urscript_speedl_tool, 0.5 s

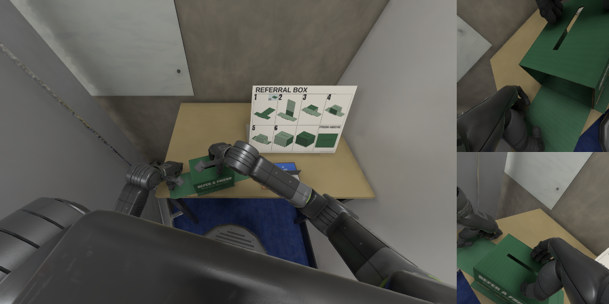R -51 514 292, -17 99 -2, -35 -4 93, 55, tips 16 12 124, 21 83 125, 4 82 125, -13 84 122, -28 86 109. L -224 622 276, -2 99 -10, -19 -10 -98, 29, tips 16 -17 107, 16 -78 107, 6 -43 74, -10 -40 66, -21 -39 59. Base. Head 14 55. Camera 1421, 0 83 56, 100 0 0

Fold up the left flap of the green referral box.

speedl(in_tool([-0.001, -0.001, 0.002, 0.00, 0.00, 0.00]), a=5) # right
rq_move(104) # right
set_thumb([-0.003, -0.005, 0.000]) # right
set_index([0.000, 0.000, 0.000]) # right
set_middle([0.000, 0.000, 0.000]) # right
set_ring([0.000, 0.000, 0.000]) # right
set_little([0.000, 0.000, 0.000]) # right
speedl(in_tool([0.001, 0.006, -0.007, 0.00, 0.00, 0.00]), a=5) # left
rq_move(180) # left
set_thumb([0.000, 0.000, 0.000]) # left
set_index([0.000, 0.002, 0.002]) # left
set_middle([0.000, 0.000, 0.000]) # left
set_ring([0.000, 0.000, 0.000]) # left
set_little([0.000, 0.000, 0.000]) # left
set_base([0.000, 0.000, 0.000])
set_head([0.00, 0.00])
